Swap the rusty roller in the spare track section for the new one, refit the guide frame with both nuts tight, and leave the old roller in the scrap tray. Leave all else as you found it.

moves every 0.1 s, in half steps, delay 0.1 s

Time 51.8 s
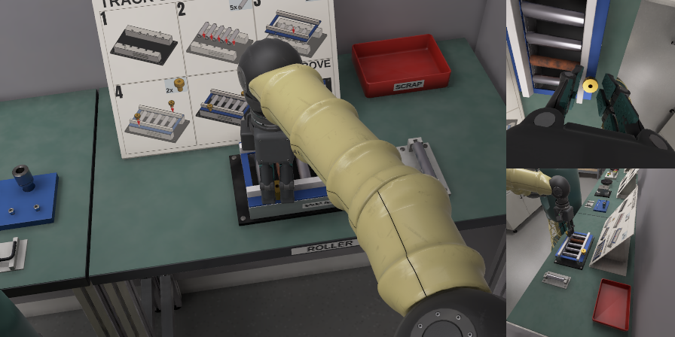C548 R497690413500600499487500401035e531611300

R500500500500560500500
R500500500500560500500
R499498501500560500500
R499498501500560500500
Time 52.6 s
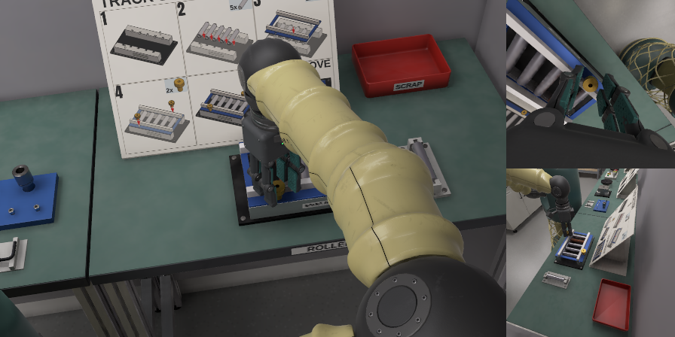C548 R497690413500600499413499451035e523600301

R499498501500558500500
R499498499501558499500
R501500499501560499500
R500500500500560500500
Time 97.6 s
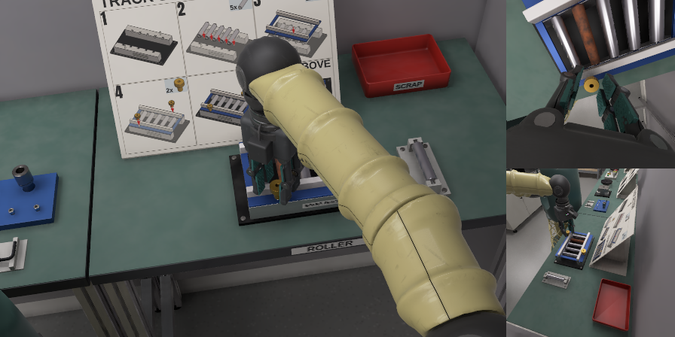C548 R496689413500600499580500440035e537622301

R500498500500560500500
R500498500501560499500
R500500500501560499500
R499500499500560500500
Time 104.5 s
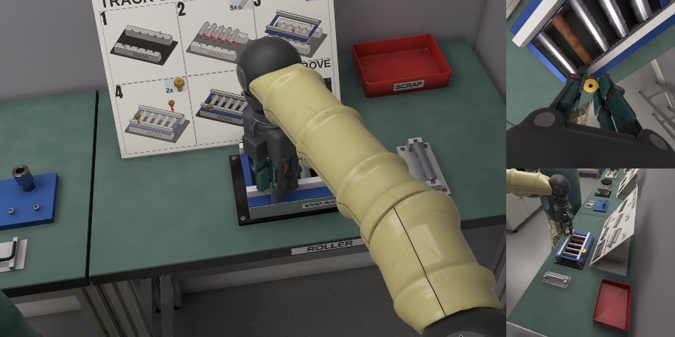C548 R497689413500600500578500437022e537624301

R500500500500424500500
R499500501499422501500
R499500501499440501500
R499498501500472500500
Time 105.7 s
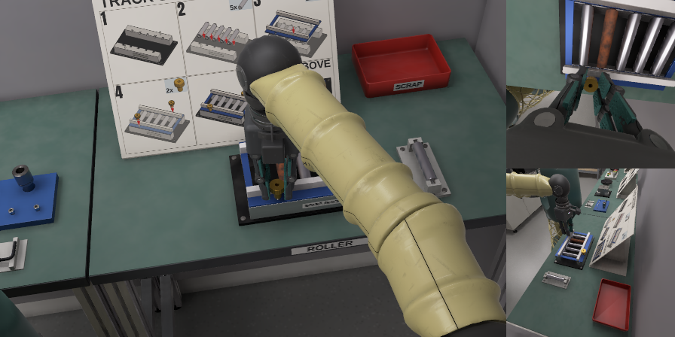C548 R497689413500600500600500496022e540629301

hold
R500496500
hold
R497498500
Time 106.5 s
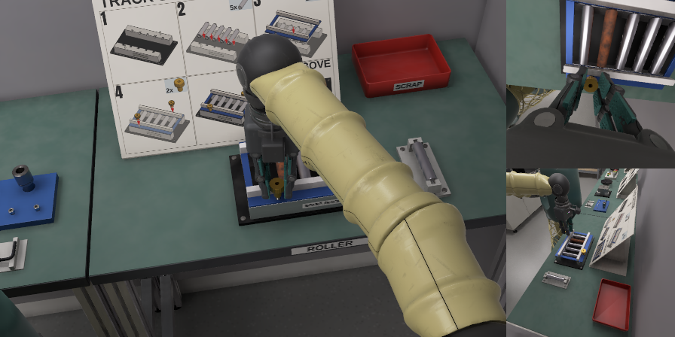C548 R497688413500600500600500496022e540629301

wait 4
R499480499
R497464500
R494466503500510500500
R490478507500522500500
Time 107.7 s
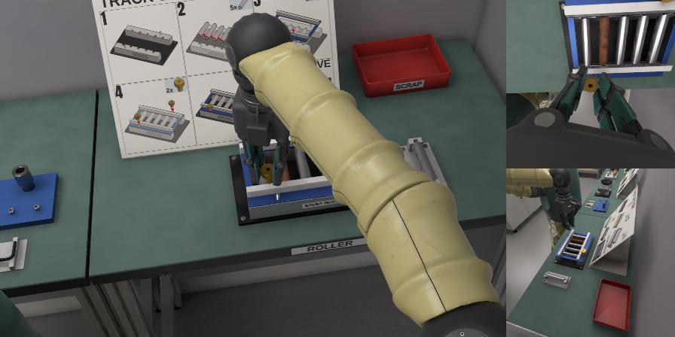C548 R492680416500600500596500473022e535621305

R460500519500532500500
R460500519500534500500
R459498520500534500500
R456500523501532501500
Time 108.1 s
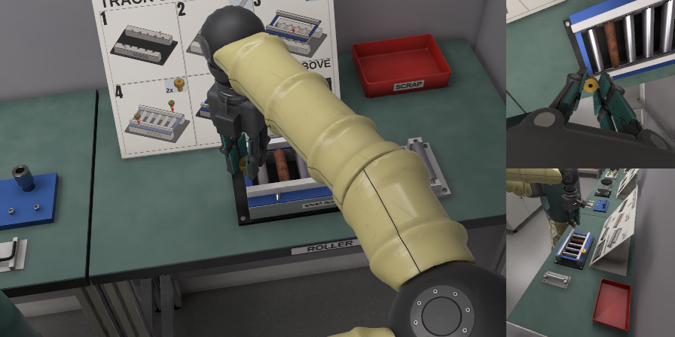C548 R483680420500600499586500449022e531615312

R454504525501532501500
R451506525500532500500
R447504526500534500500
R444504526500534500500
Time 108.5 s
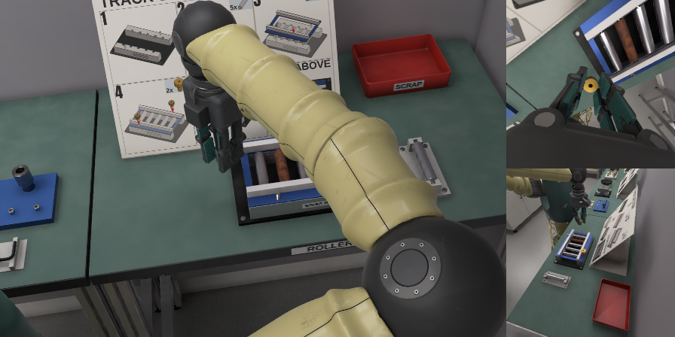C548 R472681426500600499570500429022e526610321

R447506526500532500500
R451506525500532500500
R451508525501534501500
R451512525503534500500
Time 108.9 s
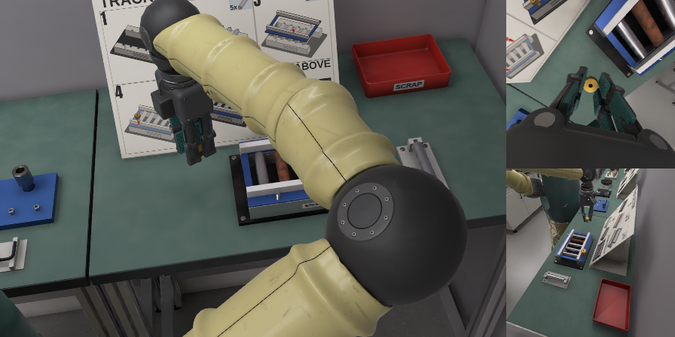C548 R461683431500600499550499413022e519604330

R454514525501532499500
R459514523500532500500
R466516519501532501500
R473520512501530501500
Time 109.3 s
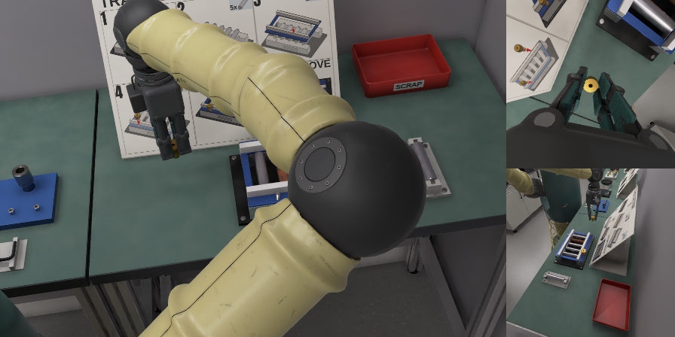C548 R451686437500600500526500403022e512600338

R479534510500520500500
R484548507500510500500
R491546506
R496532501501502501500
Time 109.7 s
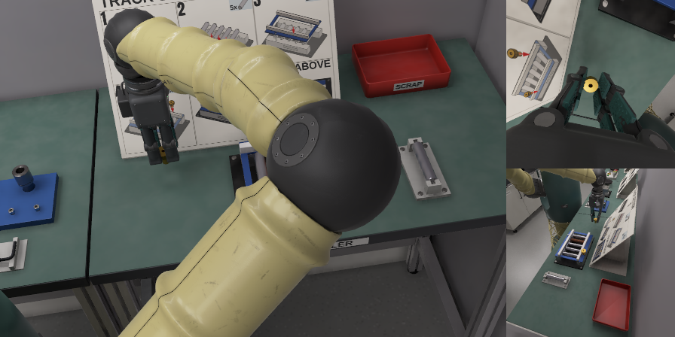C548 R447695439500600500513500401022e510602343

R499516501
hold
hold
hold
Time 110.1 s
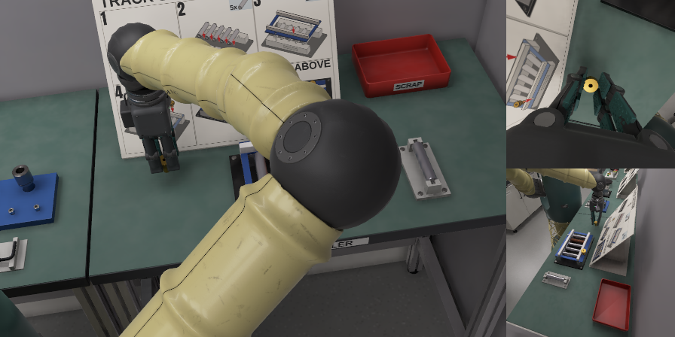C548 R447698439499600500512500401022e511603344

R499500499
R497502500
R499504501
R499504501
R499504501
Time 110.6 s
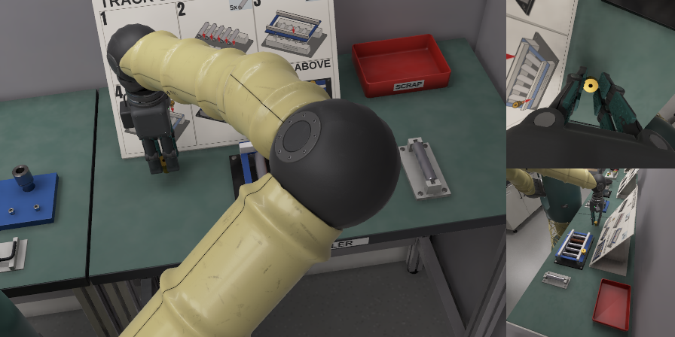C548 R446698439499600500512500401022e511603344

R497504500
R499504499
R500504500
R500504500
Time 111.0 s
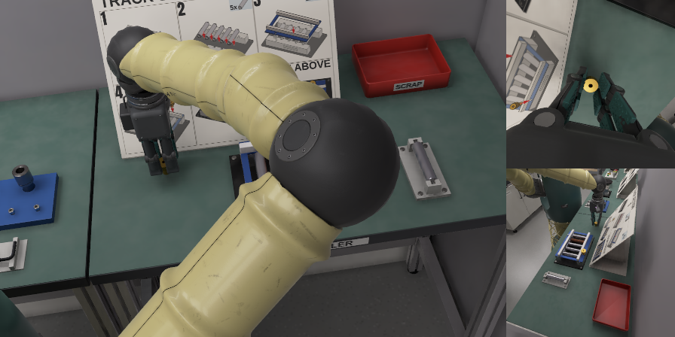C548 R446700439499600500512500401022e511603345

R500506500
R500506497
R500504497
R500504500
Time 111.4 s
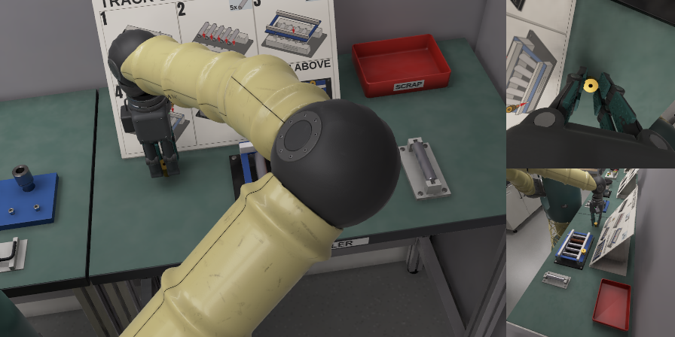C548 R446701439499600500512500401022e511604345

R499504501
R499504501
R500500500
hold
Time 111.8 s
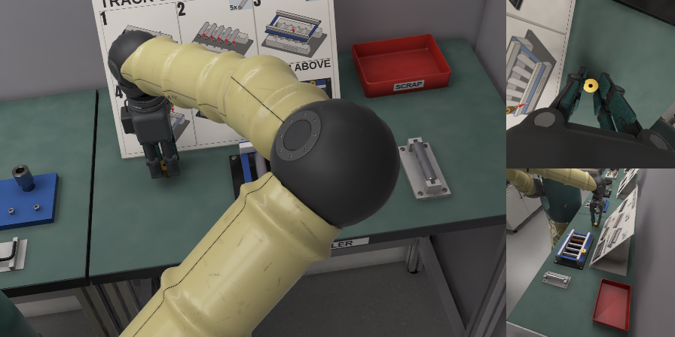C548 R446701439500600500512500401022e511604345

hold
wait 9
R500500500499500499515
hold
R499500501500500500509
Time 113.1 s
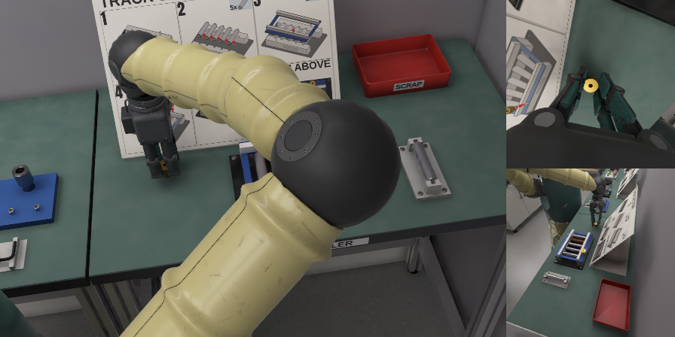C548 R446701439500600500512500401027e511604345

hold
hold
hold
R500500500500500500516
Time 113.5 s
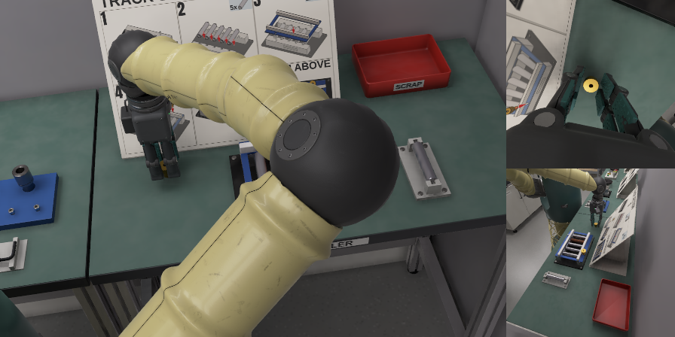C548 R446701439500600500512500401031e511604345

hold
hold
hold
hold
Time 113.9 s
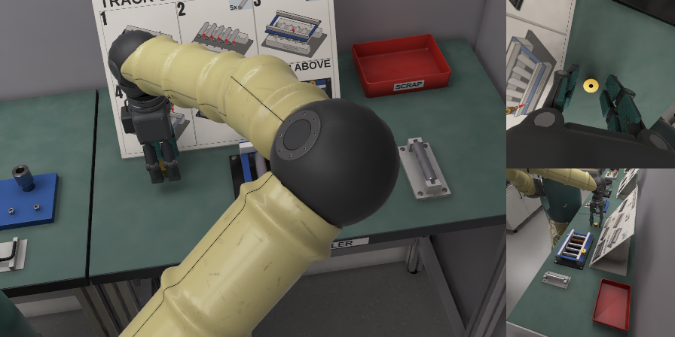C548 R446701439500600500512500401047e511604345

hold
R499480499
R500458500
R508442500
R523438500500502500500
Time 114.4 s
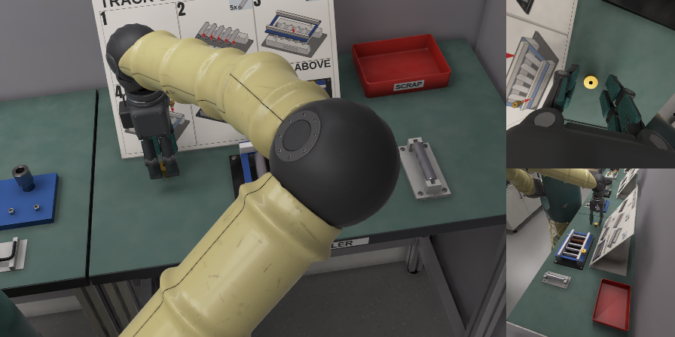C548 R447695439500600500512500401047e510601342

R542442504
R559452507499500499500
R568468510
R568484510
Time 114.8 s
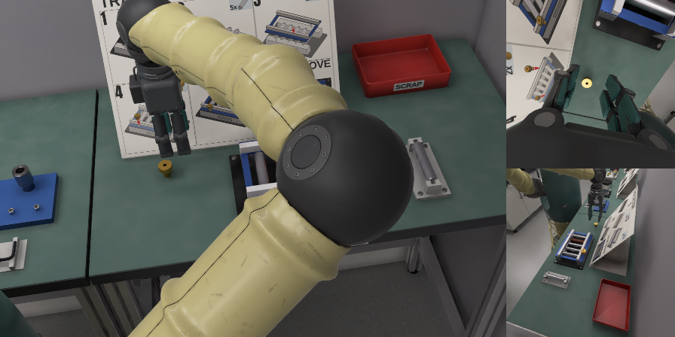C548 R457683440500600500512500401047e514601336

R571492510
R573494513
R576494513e516512485
R580492514
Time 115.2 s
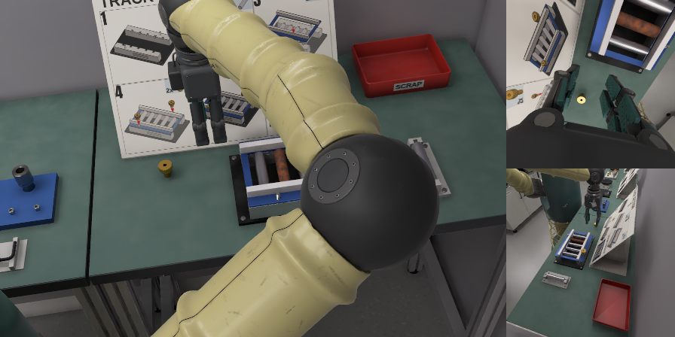C548 R473681442500600500512500401047e518605332

R580492511
R578496508
R576496510
R575496511
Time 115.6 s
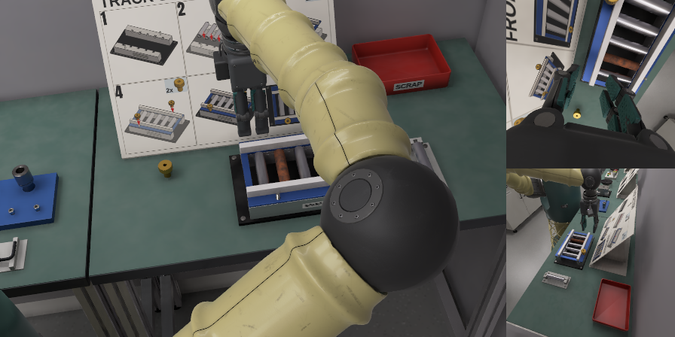C548 R491680444500600499512499401047e522609329

R573496513
R573500513
R572510511
R568518510
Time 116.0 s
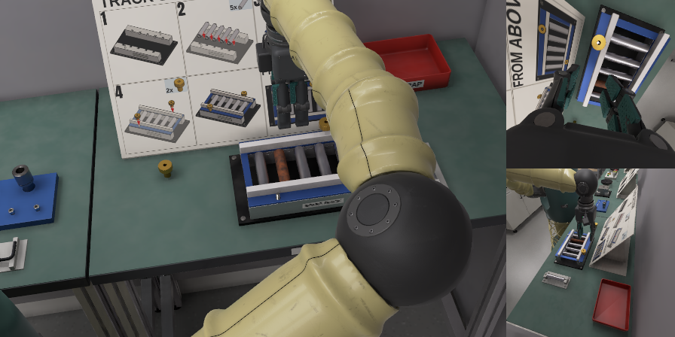C548 R508680447500600499512499401047e525613329

R554518507
R537512503
R517504503
R504500501
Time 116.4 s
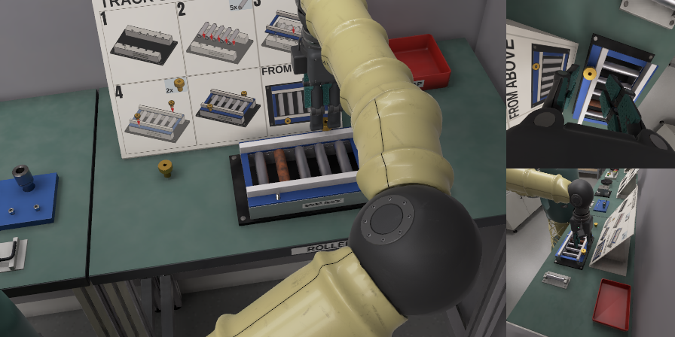C548 R519683448500600499512499401047e527616329

hold
hold
R499502501500500500497
R500506503
R501508504500500500495
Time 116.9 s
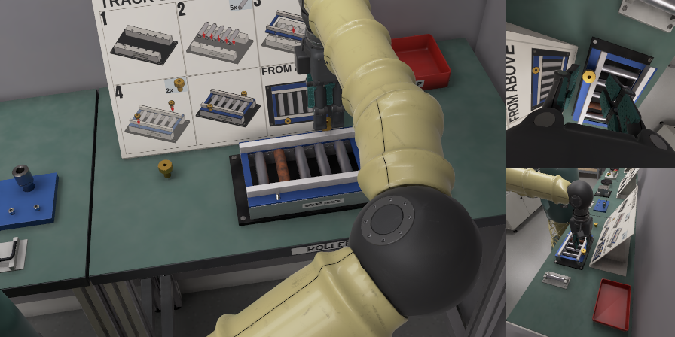C548 R519683449500600500512500401044e527617329

R503510503
R501510501
R499510501
R499512501
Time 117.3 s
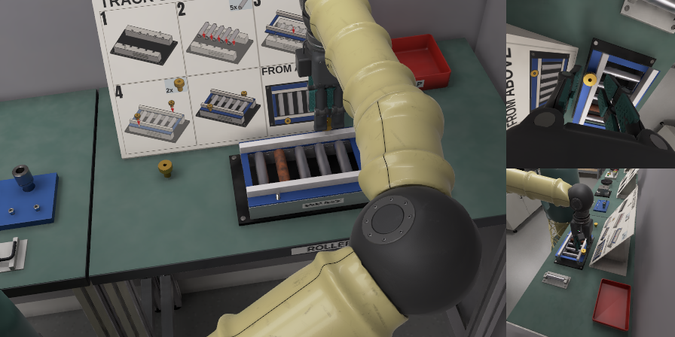C548 R519686449500600500512500401040e528618330

R500512500500500500497
R500512500
R500510500
R500510500
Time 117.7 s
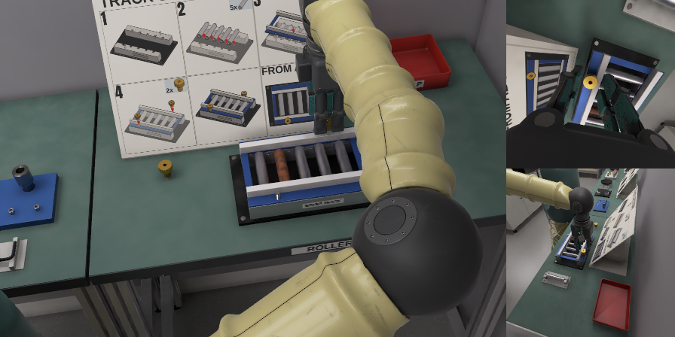C548 R519688449500600500512500401037e528619330

R500510500
R501508499
hold
hold
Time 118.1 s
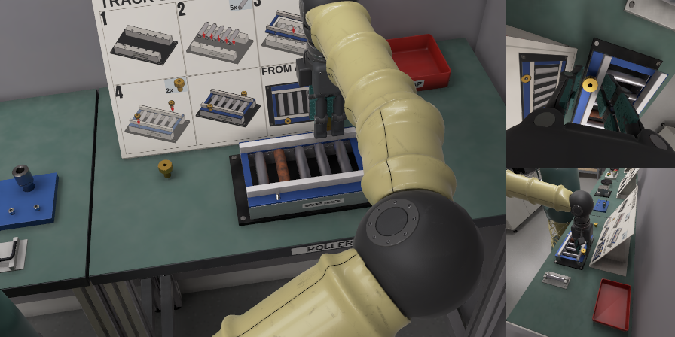C548 R520690449500600500512499401037e529620330

hold
R499498501500500500463
hold
hold
hold
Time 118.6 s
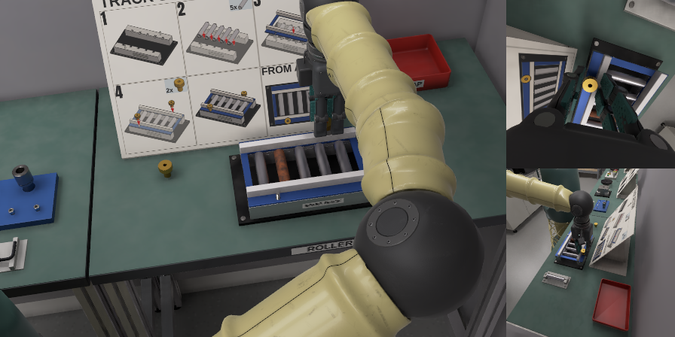C548 R519690449500600500512500401023e528619330

hold
hold
hold
hold
R500500500
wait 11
R500500500500498500500
R500500500500486500500
R500500500500474500500
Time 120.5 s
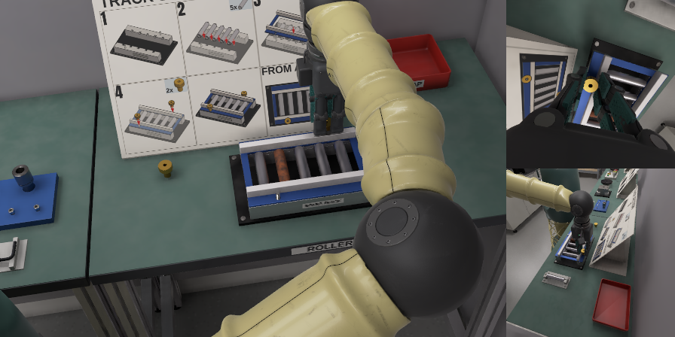C548 R519690449500600500514500401023e529620330

R500500500500470500500
R500500500500470500500
R500500500500470500500
R500500500500470500500
